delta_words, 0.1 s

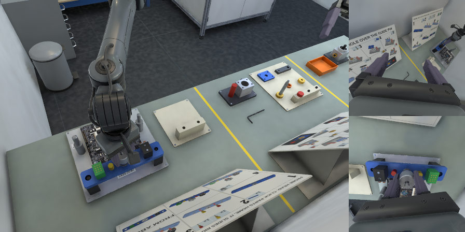R -104 586 310, 0 100 0, -73 0 -68, 37. L 472 324 534, -33 66 -67, -94 -14 32, 94. Base. Camera 1563, 5 79 62, 100 -7 0

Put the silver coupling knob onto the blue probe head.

R left 1 cw 5 open 15 L left 1 B500500500
